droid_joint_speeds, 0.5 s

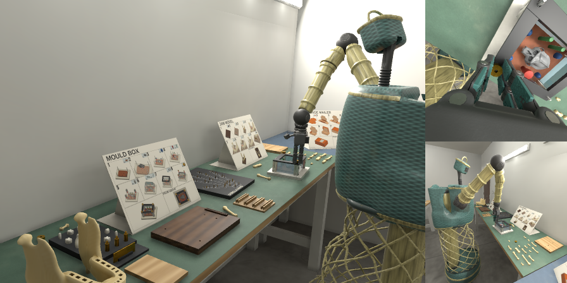R joints 142 26 23 140 -76 -35 49, 478 -166 968, 0 0 -100, 49 -87 0, 20. Torso joints 686. Base. Camera -396 1608 1487, 62 -75 -22, -76 -65 4

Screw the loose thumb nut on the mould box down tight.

[0.12, -0.31, -0.21, 0.00, 0.30, 0.36, 1.76, 1.00, 0.000, 0.000, 0.000, 0.000]
